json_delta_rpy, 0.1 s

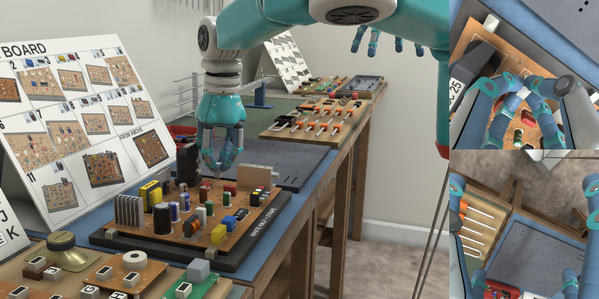R 286 49 210, 0 0 -100, 0 100 0, 126, tips 0 -73 123, 72 0 123, 0 72 123, -72 0 123. L 389 484 36, 6 -1 -100, 15 -99 2, 8, tips 0 10 123, 9 0 123, 0 -11 123, -9 0 123. Base. Camera -154 1114 296, 62 -74 -27, -77 -64 0

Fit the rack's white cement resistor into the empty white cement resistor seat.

{"left": {"position": {"x": 0.0, "y": 0.5, "z": -1.5}, "grip": 0.00}}
